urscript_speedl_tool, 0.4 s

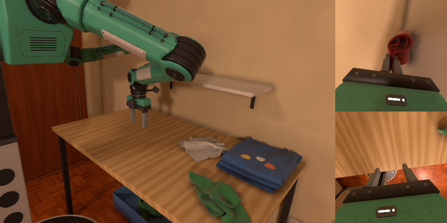R -114 371 939, 1 100 0, 74 -1 -67, 65. L -41 117 1527, 73 29 62, -22 96 -18, 9. Base. Camera 584, 1 32 95, 100 -4 0

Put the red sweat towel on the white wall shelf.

speedl(in_tool([0.000, 0.000, 0.000, 0.00, 0.00, 0.00]), a=5) # right
rq_move(103) # right
speedl(in_tool([0.005, 0.042, -0.019, 0.03, -0.06, -0.01]), a=5) # left
rq_move(241) # left
set_base([0.000, 0.000, 0.000])
